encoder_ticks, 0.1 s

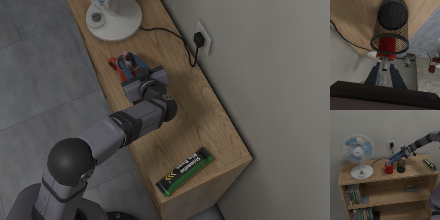R joints 25 21 109 77 58 -121, 582 7 1209, 60 63 -49, -72 69 0, 37. Torso joints 930. Camera 80 -293 2202, 36 13 -92, 33 -94 0
2330,2288,3285,2919,2709,674,37,930

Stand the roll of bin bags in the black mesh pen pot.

2336,2280,3286,2912,2715,679,37,930
